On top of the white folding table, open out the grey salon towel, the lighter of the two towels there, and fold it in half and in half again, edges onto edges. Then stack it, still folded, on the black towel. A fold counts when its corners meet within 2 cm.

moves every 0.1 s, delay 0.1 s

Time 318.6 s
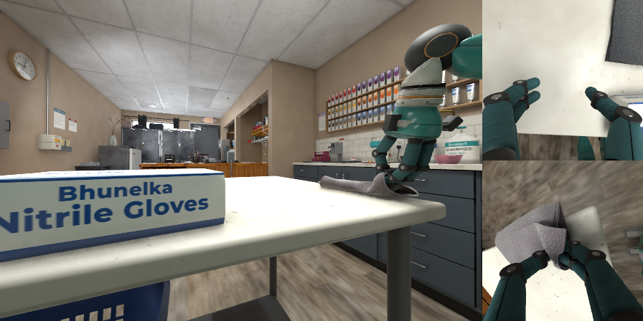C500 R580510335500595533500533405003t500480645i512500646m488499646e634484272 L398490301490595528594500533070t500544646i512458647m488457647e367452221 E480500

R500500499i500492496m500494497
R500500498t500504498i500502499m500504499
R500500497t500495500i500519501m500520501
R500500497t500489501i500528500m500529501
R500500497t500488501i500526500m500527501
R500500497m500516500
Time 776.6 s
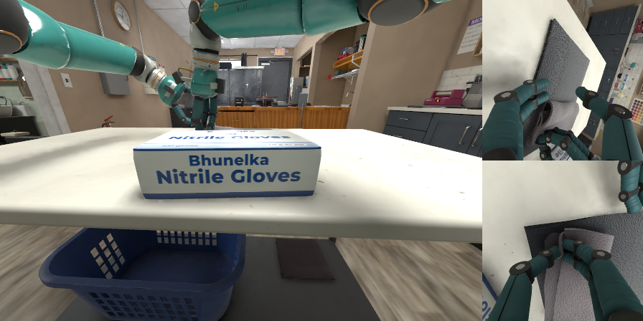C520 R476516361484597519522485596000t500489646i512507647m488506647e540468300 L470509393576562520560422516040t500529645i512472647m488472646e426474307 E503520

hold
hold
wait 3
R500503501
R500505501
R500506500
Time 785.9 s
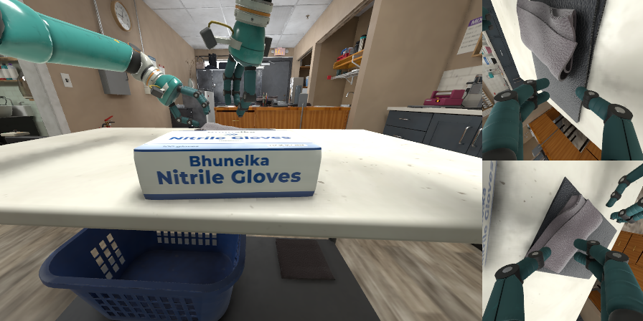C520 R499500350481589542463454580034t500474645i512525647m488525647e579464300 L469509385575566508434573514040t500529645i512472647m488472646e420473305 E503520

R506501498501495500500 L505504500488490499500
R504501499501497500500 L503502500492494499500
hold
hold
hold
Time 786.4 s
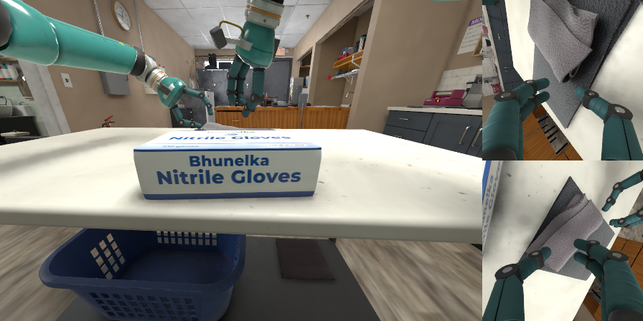C520 R502500350477588542458452577034t500474645i512525647m488525647e583465299 L472511385575566507435575493040t500529645i512472647m488472646e422473306 E503520

L499501496500501501500
L498502493500502502500
L497503490500503503500
L498503487500503503500
L498503487500503504500
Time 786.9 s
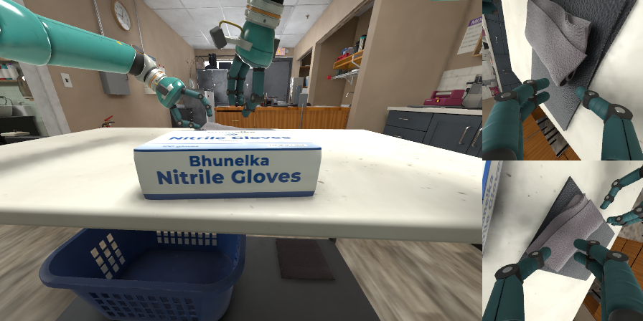C520 R502500350477588542458452577034t500474645i512525647m488525647e583465299 L471512382573568506432573495040t500529645i512472647m488472646e418474304 E503520

L497503487500504504500
L498503487500504503500
L498504487500502503500
L500505487499501503500
L501506487499501503500
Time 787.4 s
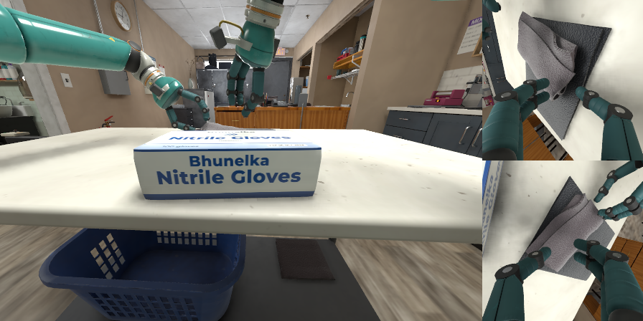C520 R502500350477588542458452577034t500474645i512525647m488525647e583465299 L470513375569573502427569499040t500529645i512472647m488472646e410475301 E503520

L503506489
L503505491500500501500
L505503494500500501500
L507501497
L507501500
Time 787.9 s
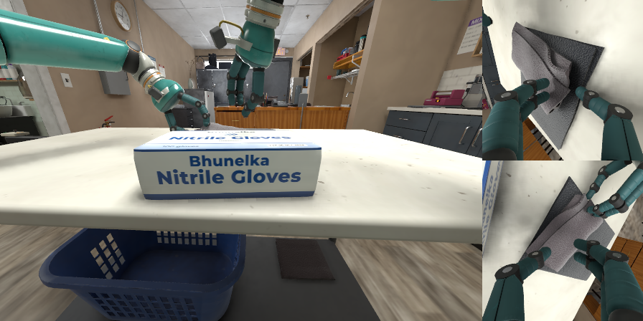C520 R502500350477588542458452577034t500474645i512525647m488525647e583465299 L471516369566575501425566499040t500529645i512472647m488472646e405476299 E503520

L505501500
L502500500
hold
hold
L501499501
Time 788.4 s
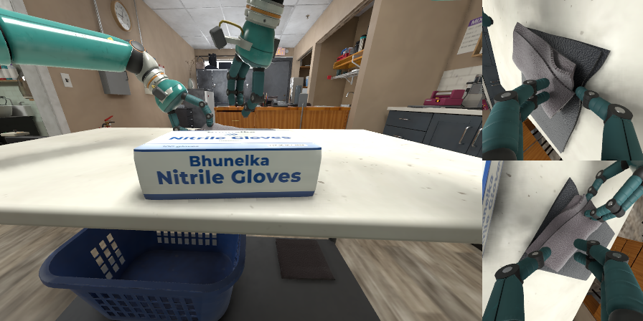C520 R502500350477588542458452577034t500474645i512525647m488525647e583465299 L473516369566575501425566499040t500529645i512472647m488472646e406476299 E503520

L501497501t500501501
L501496501500500499500
L501495501
L501495500500500499500t500499500
L501494500500499498500
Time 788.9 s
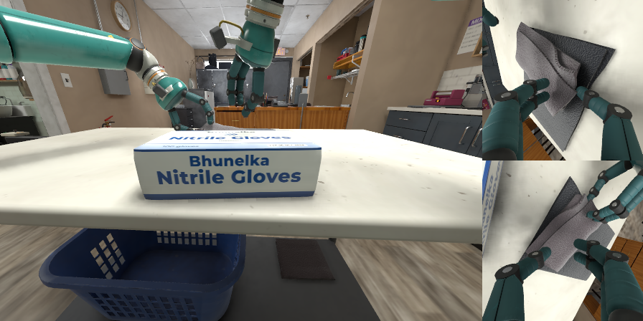C520 R502500350477588542458452577034t500474645i512525647m488525647e583465299 L474514370567575501425567499041t500530646i512472647m488472646e407475300 E503520

L501495501
L501495501500500499500
L502495500
L502497500500500499500
L501498500
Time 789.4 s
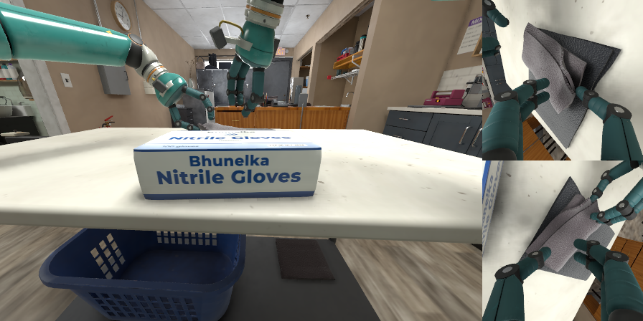C520 R502500350477588542458452577034t500474645i512525647m488525647e583465299 L475512370568573501427568499040t500529646i512472647m488472646e407474300 E503520

L500499500
L500499500
hold
hold
L499500501
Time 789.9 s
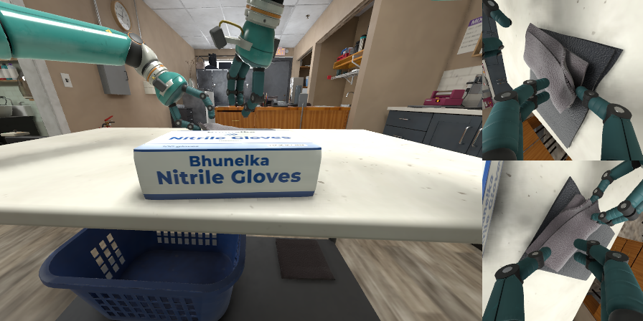C520 R502500350477588542458452577034t500474645i512525647m488525647e583465299 L475511370569573501427569499040t500529646i512472647m488472646e407474300 E503520

L498500501500500499500
L497500500
L497500500
hold
hold
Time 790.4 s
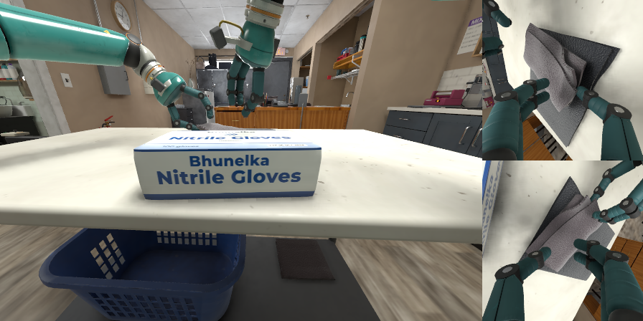C520 R502500350477588542458452577034t500474645i512525647m488525647e583465299 L474511370569572502428569499040t500529646i512472647m488472646e406474299 E503520

hold
L500499500
L500498500500501499500
L501497500
L502497500500500499500
L503498501500500498500
L504500501500500498500
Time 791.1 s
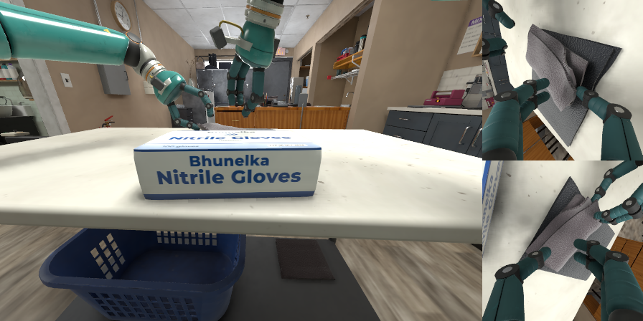C520 R502500350477588542458452577034t500474645i512525647m488525647e583465299 L474510370570571501429570499040t500529646i512472647m488472646e407474300 E503520

L505501501500500498500
L505501501500500498500
L504501501
L504501501500500499500
hold
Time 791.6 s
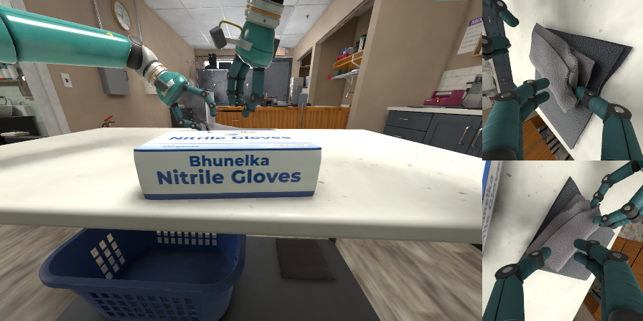C520 R502500350477588542458452577034t500474645i512525647m488525647e583465299 L476510370572569501431572499040t500529646i512472647m488472646e408475300 E503520

L502500500
hold
hold
hold
L498500500
L497500500
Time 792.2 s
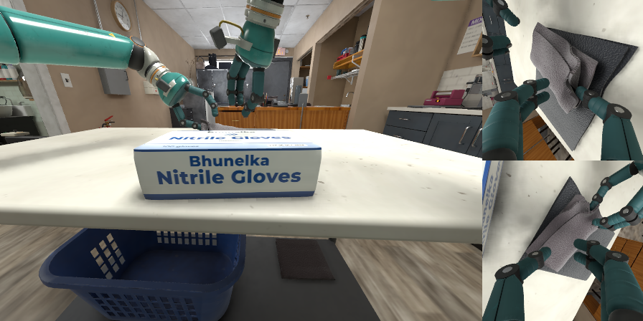C520 R502500350477588542458452577034t500474645i512525647m488525647e583465299 L477510371573569501431573499040t500529646i512472647m488472646e408476300 E503520

L496500499
L495500499500499501500
L494501499
L495502499500500502500
L495502499
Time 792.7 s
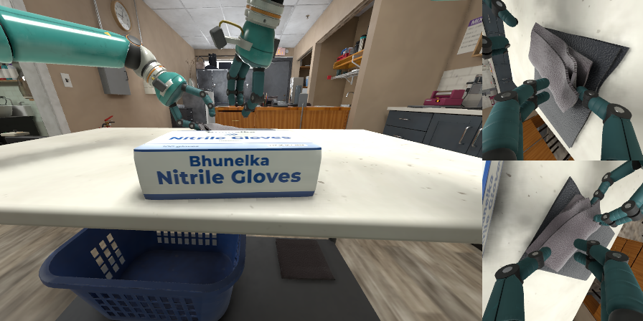C520 R502500350477588542458452577034t500474645i512525647m488525647e583465299 L475510370572569502431572498040t500529646i512472647m488472646e406475299 E503520

L496501499500500502500
L496502499
L497501499500500502500
L498502499
L499501499
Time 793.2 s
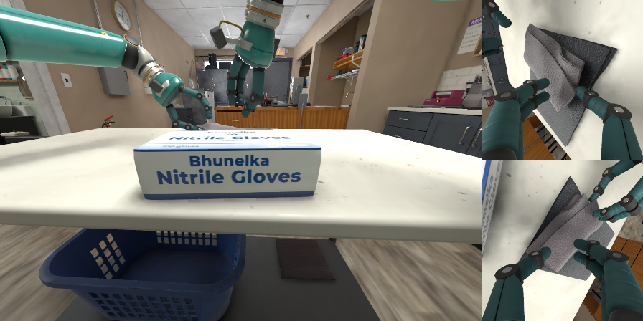C520 R502500350477588542458452577034t500474645i512525647m488525647e583465299 L473511370570572502428570498040t500529646i512472647m488472646e405475299 E503520

hold
hold
hold
L500499500
L501497501
L501496501
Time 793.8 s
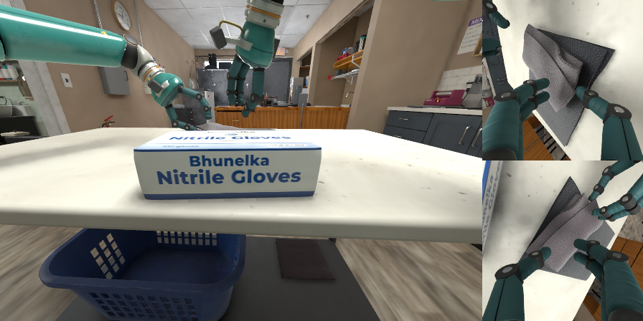C520 R502500350477588542458452577034t500474645i512525647m488525647e583465299 L472511370569572501428569498040t500529646i512472647m488472646e405475299 E503520

L501496500500501499500
L501496500
L502496500500500499500
L504497501
L504499501500500498500
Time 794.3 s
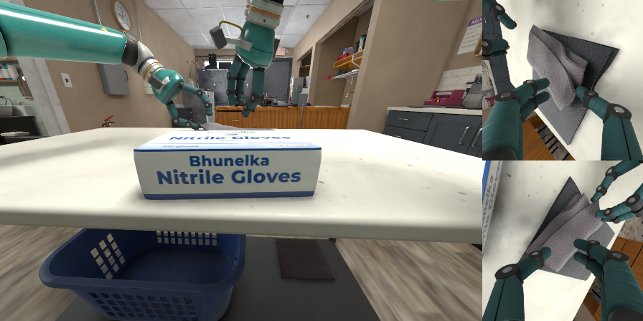C520 R502500350477588542458452577034t500474645i512525647m488525647e583465299 L473509370570571501429570499040t500529646i512472647m488472646e406474299 E503520

L505500501
L504501501500500499500
L504502502501500499500
L504502502
L504502501500500499500
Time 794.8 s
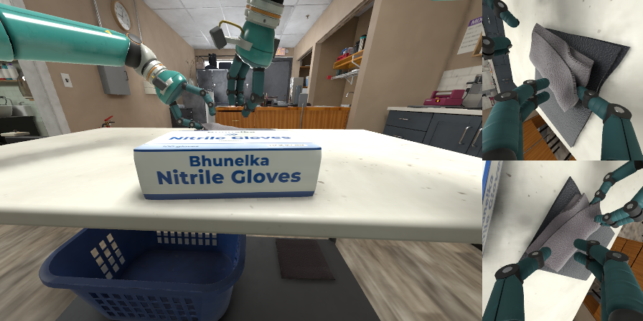C520 R502500350477588542458452577034t500474645i512525647m488525647e583465299 L476510371572569501431572500040t500529646i512472647m488472646e407475300 E503520

L504501501
hold
L501500501
hold
hold
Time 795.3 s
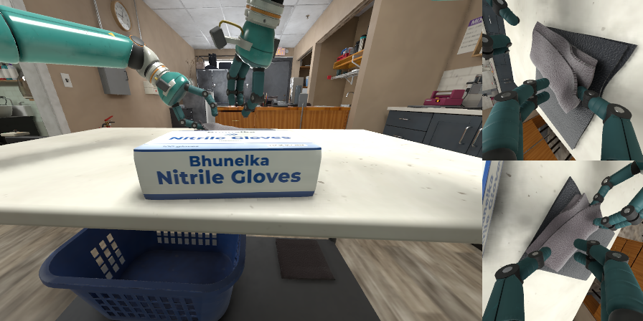C520 R502500350477588542458452577034t500474645i512525647m488525647e583465299 L477510371573569501431573499040t500529646i512472647m488472646e408475300 E503520

hold
L500501500500496499500t500494500i500505500m500504501
L499502500500493499500
L498502500500492500500t500494500i500505500m500505500
L499502500500492500500t500494500i500505500m500506500
L499502500500491500500t500494500i500505500m500506500
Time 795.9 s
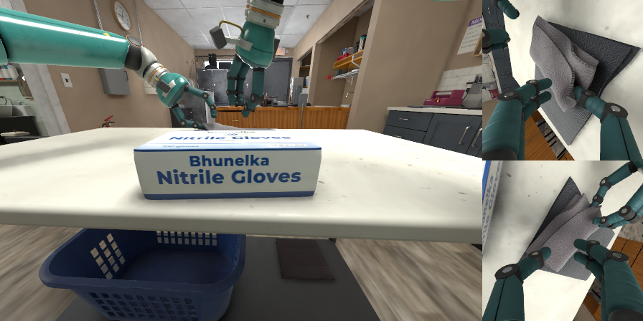C520 R502500350477588542458452577034t500474645i512525647m488525647e583465299 L477510371573568507432573494031t500524646i512476647m488476647e405476298 E503520

L499502500500491500500t500494500i500505500m500506500
L499501500500492499500t500494500i500505500m500506500
L499502500500492499500t500494500i500505500m500506500
L498503500499492500500t500494500i500506500m500506500
L498502500499492500500t500494500i500506500m500506500
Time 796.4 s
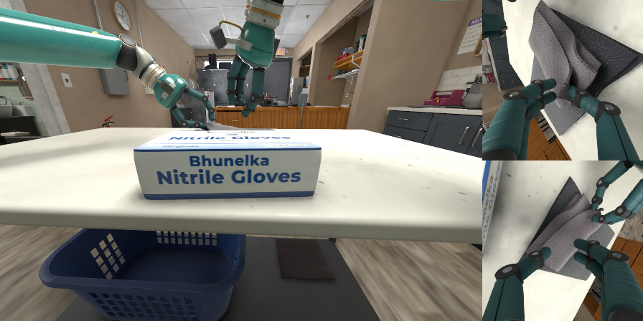C520 R502500350477588542458452577034t500474645i512525647m488525647e583465299 L476511372571568519434573483014t500515646i512483647m488484647e399476295 E503520

L499502500500492500500t500494500i500506500m500506500e492502494
L499502499500492500500t500494500i500506500m500506500
L498503499500491500500t500494500i500506500m500506500
L498503499500491500500t500494499i500506499m500507499
L498503499500492500500t500494499i500507499m500507499
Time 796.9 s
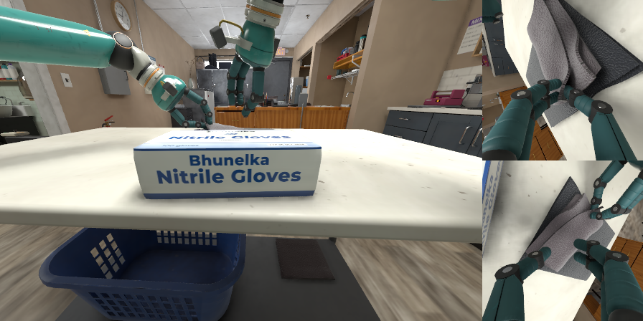C520 R502500350477588542458452577034t500474645i512525647m488525647e583465299 L475513372567568530438573472000t500507647i512491647m488491648e395475292 E503520

L498503499500493500500t500497499i500508499m500508499
L499502499500496500500m500504498
Lt500492497i500506497m500507497
Lt500486494i500509495m500510495
Lt500481491i500512494m500513494
Lt500481491i500514494m500514494
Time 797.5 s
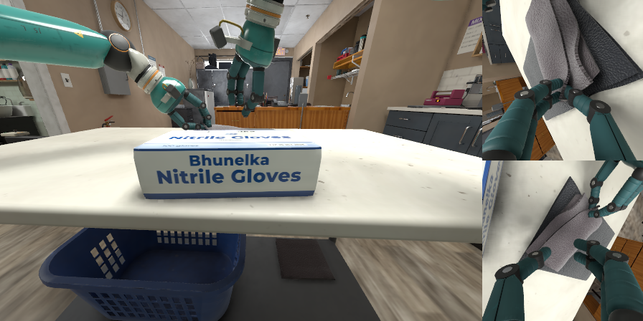C520 R502500350477588542458452577034t500474645i512525647m488525647e583465299 L474514371564568536441573466000t500506647i512492648m488494648e392474290 E503520

hold
Lt500483491
L500498499m500513494
L500497498
L500495497500499500500
L501495496
L501495495500501500500
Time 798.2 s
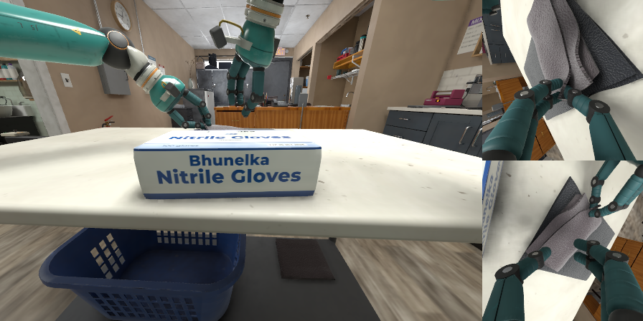C520 R502500350477588542458452577034t500474645i512525647m488525647e583465299 L474512371563568536441573466000t500506647i512492648m488495648e391474290 E503520

L500496494500502500500
L500497493500503500500
L499498493500503500500
L499498493500502499500
L500499493500502499500
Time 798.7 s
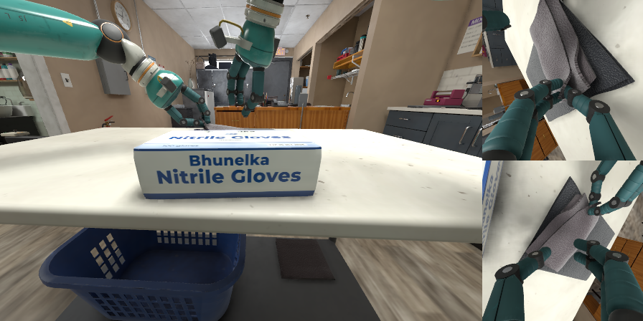C520 R502500350477588542458452577034t500474645i512525647m488525647e583465299 L475510367565568534440573468000t500506647i512492648m488495648e390473289 E503520

L500502493501503499500
L499503494501503499500
L499504495500503499500
L499503496
L499502497500501500500
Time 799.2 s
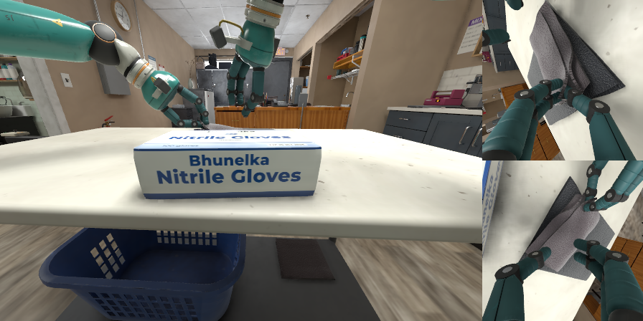C520 R502500350477588542458452577034t500474645i512525647m488525647e583465299 L474511364567567532440575472000t500506647i512492648m488495648e388474287 E503520

L499501497500501500500
hold
hold
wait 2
L501499501t500486492i500512494m500510494
L502499501t500498496i500502497m500500497
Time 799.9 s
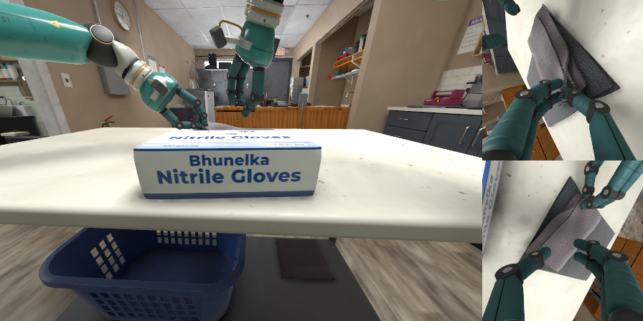C520 R502500350477588542458452577034t500474645i512525647m488525647e583465299 L474512363568567531439575472000t500506647i512492648m488495648e387474286 E503520

L503499501t500511498i500491498m500489499
L503498501t500515499i500488499m500485500
L502498501500501500500t500516500i500487500m500485500
L502498501t500508500i500493500m500492500
L502498501t500503500i500497500m500497500
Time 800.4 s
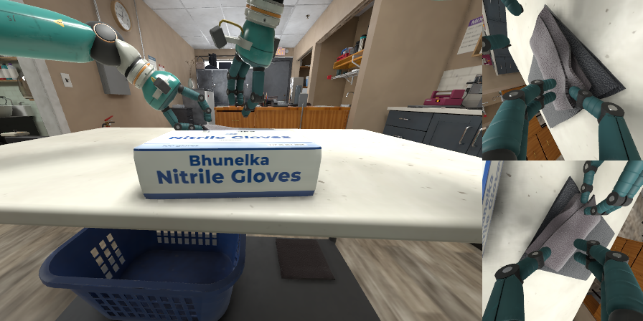C520 R502500350477588542458452577034t500474645i512525647m488525647e583465299 L475511363568567530439575473023t500520645i512481646m488481646e388474287 E503520

L502498501
L502498501
L502498501
L502499501
hold
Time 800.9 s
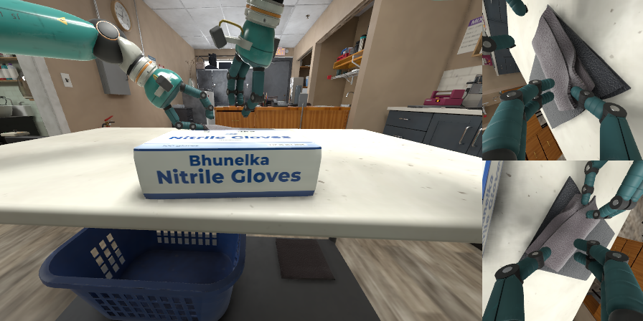C520 R502500350477588542458452577034t500474645i512525647m488525647e583465299 L476510364568567530439575473025t500522645i512480646m488479646e389474288 E503520

hold
hold
L495500500
L490500500
L488500501
L488500501
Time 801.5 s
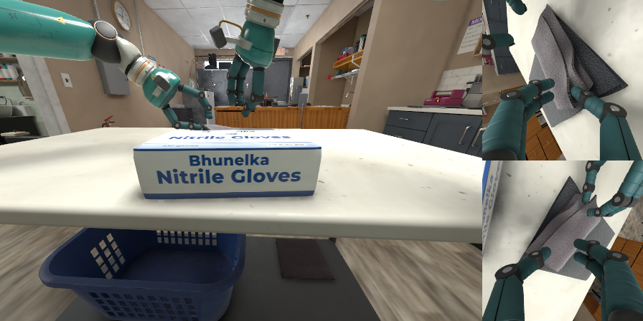C520 R502500350477588542458452577034t500474645i512525647m488525647e583465299 L475510364568567530439575473025t500522645i512480646m488479646e388474287 E503520

L489500500
L489499500
L489498501
L489498501
L489498501
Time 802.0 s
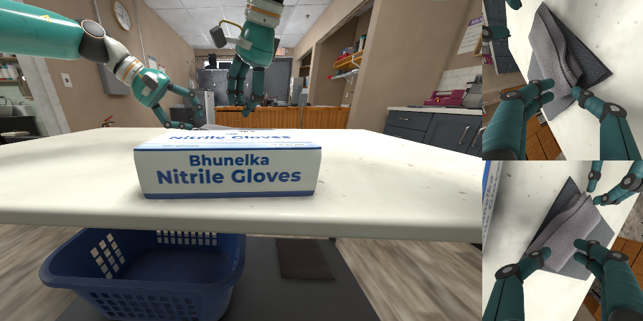C520 R502500350477588542458452577034t500474645i512525647m488525647e583465299 L468509364568567530439575473025t500522645i512480646m488479646e386473285 E503520

L489498500
L494499500
hold
R500500500
hold
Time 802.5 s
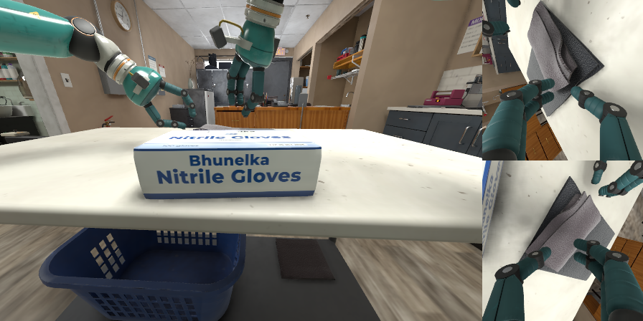C520 R502500350477588542458452577034t500474645i512525647m488525647e583465299 L464509364568567530439575473025t500522645i512480646m488479646e384473283 E503520

R502500499501499500500 L499498501500500501500
R514502496503496502500 L497487503499499503500
R528503493504492503500 L495476506498497504500
R535504492505490504500 L494470507498496505500
R532504492505491504500 L493472507498497505500
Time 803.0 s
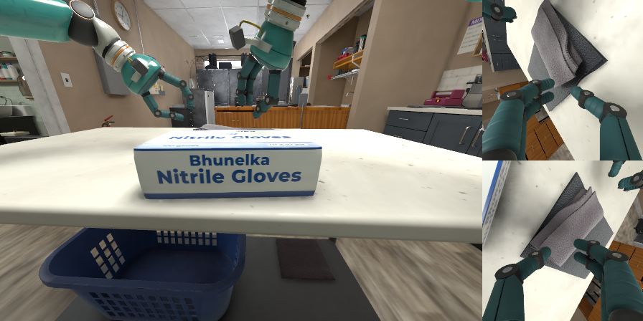C520 R507503347471585544453447571034t500474645i512525647m488525647e589469296 L460504365564570531437571470025t500522645i512480646m488479646e383471283 E503520

R519503495503494502500 L495483504499498504500
hold
R500500500500500500500
L500500501
hold
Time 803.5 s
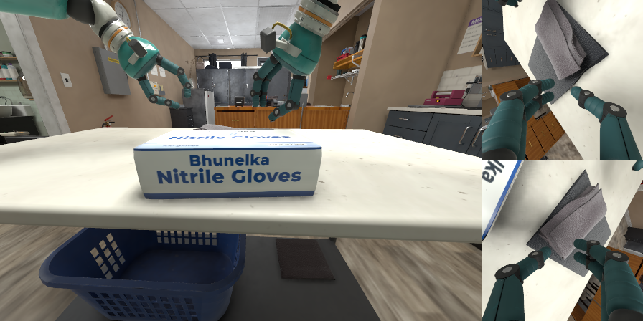C520 R514504345465582545450443565034t500474645i512525647m488525647e601471290 L459498367560573532435568467025t500522645i512480646m488479646e385466285 E503520

L500501501500501499500
L497506506501503496500
L494511512502505493500
L493516519503507491500
L492519523504508489500
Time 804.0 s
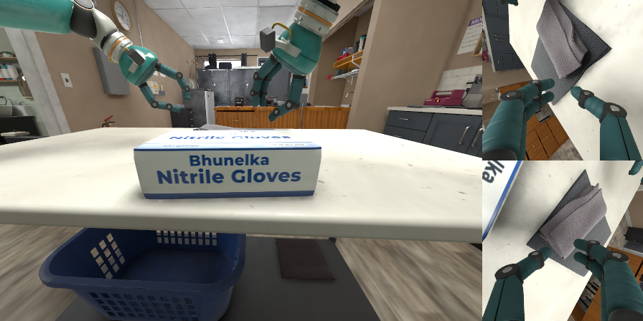C520 R516501345466582545450443566034t500474645i512525647m488525647e603469290 L460499371567568529438573472025t500522645i512480646m488479646e388468287 E503520

L491521525504509488500
L490521524504509488500
L492518520504507489500
L494514516504506492500
L495509513503504494500
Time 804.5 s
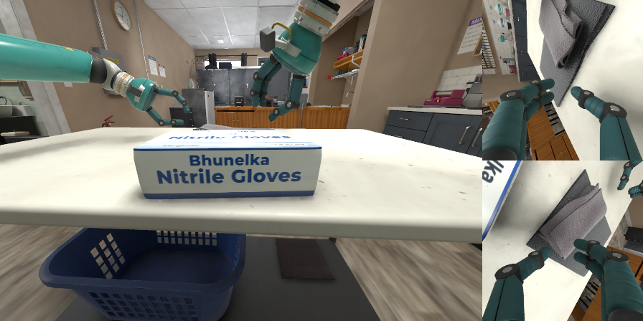C520 R516502345466582545450443566034t500474645i512525647m488525647e603469290 L455509383584550521452587486025t500522645i512480646m488479646e400481295 E503520

L497507509502503496500
L498504504
L499501501500500500500
L499500500
hold
L501501500t500505500i500495500m500496500
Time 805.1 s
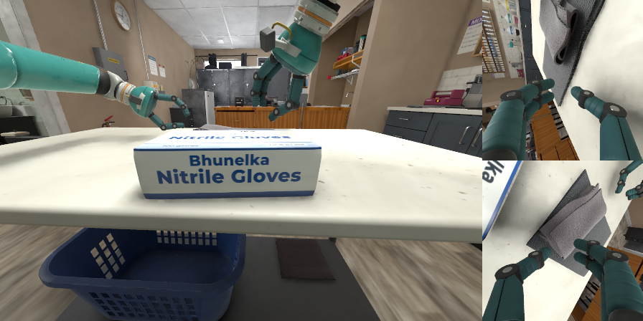C520 R516501345466582545450443566034t500474645i512525647m488525647e603469290 L455511386587545519456589490025t500522645i512480646m488479646e411481300 E503520

L506501495499498504500
L513501488498497507500m500496500
L519502480498496510500
L523504476497495512500
L521505477497496511500
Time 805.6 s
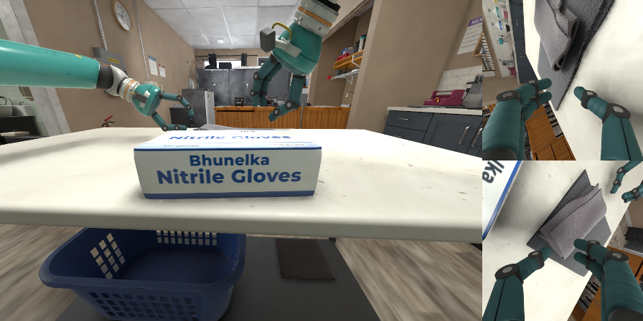C520 R514504345465582545450443565034t500474645i512525647m488525647e601471290 L457514380581554522448584486034t500526645i512475646m488475647e398484294 E503520

L516507480497497508500
L512506485498497505500
L508505490499498504500
L504502495
hold
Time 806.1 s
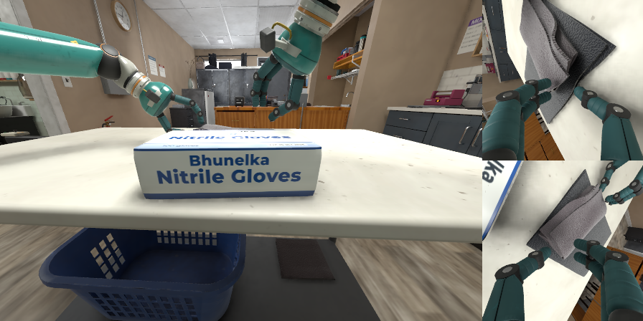C520 R516502345466582545450443566034t500474645i512525647m488525647e603469290 L467516372571566524437575479035t500526645i512475646m488475647e393478290 E503520

hold
L505491505498500503500
L511482510497500506500
L520480515497501509500
L527485516496501511500
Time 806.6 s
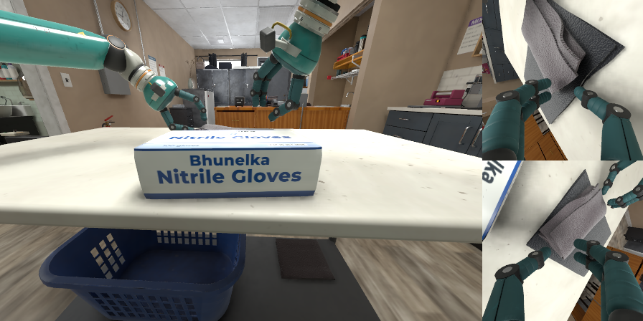C520 R514504345466582545450443565034t500474645i512525647m488525647e601471290 L467514373568570523434572477035t500526645i512475646m488475647e394477292 E503520

L529490514497500510500
L525496510498500507500
L519499507499500505500
L514499505499499504500
L508500503
